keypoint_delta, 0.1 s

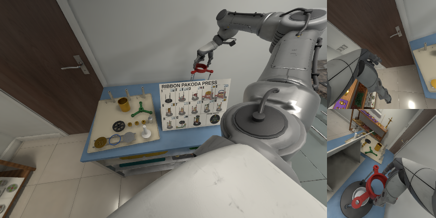R 255 384 690, 0 100 0, -100 0 -10, 54, tips 11 3 134, 16 97 136, 7 49 68, -11 46 60. L -560 177 175, 0 100 0, 57 0 -82, 104, tips 9 10 133, 25 -112 135, 7 -113 135, -11 -113 131. Base. Head -35 50. Camera 642, 0 77 63, 100 0 0

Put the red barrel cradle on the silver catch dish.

R499501500485501498516501501t499519500i501481500m500500500r500499501 L500500500500500500500500500 B500500500 E500500
